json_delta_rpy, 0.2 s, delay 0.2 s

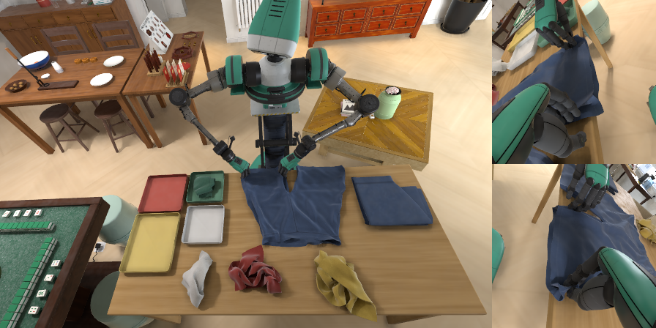R 361 -195 20, 0 0 -100, 38 93 0, 0, tips 12 43 124, 23 52 126, 8 55 128, -12 47 122, -27 49 109. L 359 42 24, 0 0 -100, -31 95 0, 24, tips 15 -27 124, 21 -67 125, 4 -66 125, -12 -67 122, -28 -69 109. Base. Camera 1143 -76 1108, -61 -8 -79, -1 100 -9

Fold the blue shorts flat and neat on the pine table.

{"left": {"position": {"x": 0.0, "y": 6.5, "z": -0.3}, "grip": 0.26}}
